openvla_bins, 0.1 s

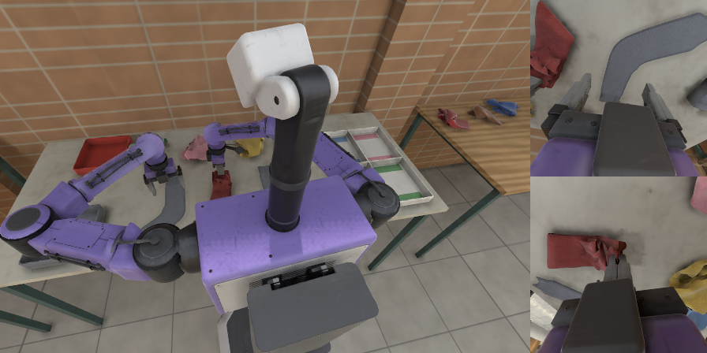R -192 -24 1060, -4 65 76, -14 -75 64, 5. L -358 40 908, -3 65 76, -93 26 -26, 94. Base. Camera 1667, 3 -65 -76

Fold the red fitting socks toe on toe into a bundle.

128 128 128 128 128 128 0 128 128 128 128 128 128 255 128 128 128
